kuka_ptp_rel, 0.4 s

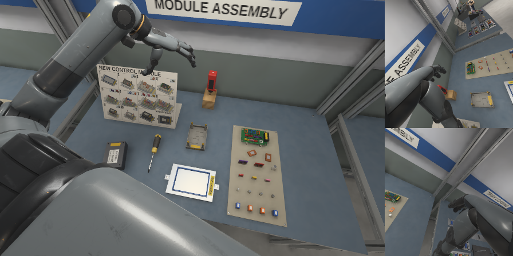R joints 52 136 -43 126 117 -50 19, 461 -425 1432, 0 0 -100, 100 0 0, 96, tips 17 -13 122, 29 106 123, 6 107 125, -18 107 121. L joints 4 64 14 125 84 -82 -9, 492 329 1295, 0 0 -100, -76 65 0, 96, tips 17 35 108, 31 -126 110, 6 -128 111, -20 -127 107. Torso joints 906. Base. Head 29 56. Camera 112 34 1650, 49 27 -83, 48 -88 0

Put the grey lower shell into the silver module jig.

L: PTP_REL {A1 0.17, A2 -3.98, A3 -10.58, A4 -3.73, A5 -3.42, A6 5.55, A7 -9.45}
L: SET_thumb({thumb_x 0.1, thumb_y -5.0, thumb_z 3.5})
L: SET_index({index_x -0.5, index_y 1.4, index_z 1.7})
L: SET_middle({middle_x 0.0, middle_y 2.5, middle_z 1.7})
L: SET_ring({ring_x 0.0, ring_y 2.4, ring_z 1.5})
